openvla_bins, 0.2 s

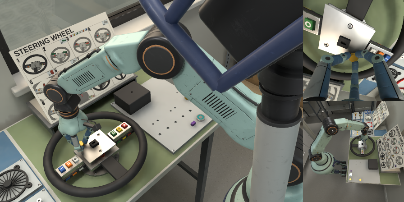R -247 146 950, 3 74 68, -78 44 -44, 17, tips 0 -17 146, 16 4 146, -11 12 145. Base. Camera 823, -5 -73 -68

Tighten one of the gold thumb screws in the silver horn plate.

128 128 128 128 130 129 28 129 128 128 128 129 129 128 127 128 128 128 128
